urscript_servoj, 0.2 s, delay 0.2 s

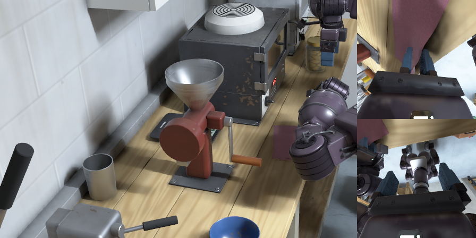R joints 99 45 -52 127 101 -105 105, 458 -31 219, 0 0 -100, 0 -100 0, 94. L joints 69 59 -64 142 39 -105 16, 500 167 34, 50 16 -85, -82 -24 -52, 21. Torso joints 172. Camera 208 1736 1021, 36 -79 -50, -92 -37 -8
servoj([1.7343, 0.7798, -0.9112, 2.2183, 1.7642, -1.8407, 1.8327]) # right
rq_move(0) # right
servoj([1.1968, 1.0266, -1.1122, 2.4775, 0.6813, -1.8364, 0.2835]) # left
rq_move(199) # left
set_torso([0.172])

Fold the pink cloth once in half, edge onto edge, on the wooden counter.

servoj([1.7327, 0.7797, -0.9121, 2.2177, 1.7630, -1.8401, 1.8315]) # right
servoj([1.2039, 1.1030, -0.9411, 2.4505, 1.0957, -1.7669, 0.2237]) # left
rq_move(156) # left
